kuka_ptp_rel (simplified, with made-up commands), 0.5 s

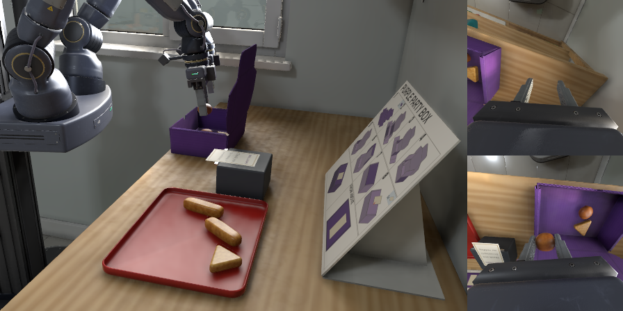R joints -15 32 -3 105 -33 42 41, 484 -145 134, 17 -2 -98, 10 100 -1, 37. L joints -7 33 -9 104 -25 36 17, 498 219 109, 17 -1 -99, 1 100 0, 50. Torso joints 561. Base. Camera 509 -1215 437, 5 92 -38, 100 -4 5

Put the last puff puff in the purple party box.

R: PTP_REL {A1 -10.49, A2 13.06, A3 -5.45, A4 0.30, A5 -2.33, A6 -9.34, A7 22.12}
R: GRIP(34.7)
